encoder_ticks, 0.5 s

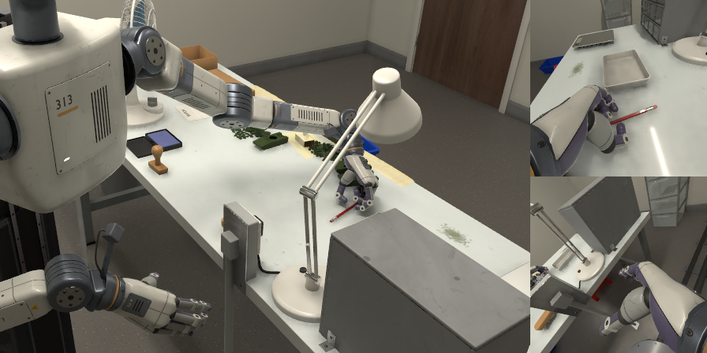R joints -18 33 -34 136 17 -44 77, 313 -5 103, -4 86 -52, 98 -8 -20, 96, tips 15 -12 123, 21 106 124, 4 106 125, -13 107 122, -28 104 102. L joints 16 51 6 42 92 -79 -56, 453 574 6, -12 -44 -89, -96 27 0, 14, tips 18 -27 106, 17 -67 108, 6 -44 74, -10 -41 66, -22 -39 60. Torso joints 699. Base. Camera 806 -723 870, -36 78 -51, 90 44 4
1842,2419,1662,3601,2243,1544,2927,96,15,-12,123,21,106,124,4,106,125,-13,107,122,-28,104,102,2235,2630,2116,2527,3099,1152,1417,14,18,-27,106,17,-67,108,6,-44,74,-10,-41,66,-22,-39,60,699,0,0,2048

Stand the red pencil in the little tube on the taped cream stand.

1844,2417,1661,3600,2243,1542,2927,96,15,-12,123,21,106,124,4,106,125,-13,107,122,-28,104,102,2260,2618,2106,2480,3089,1156,1383,14,18,-26,106,17,-67,108,6,-44,74,-10,-41,66,-21,-39,60,699,0,0,2048
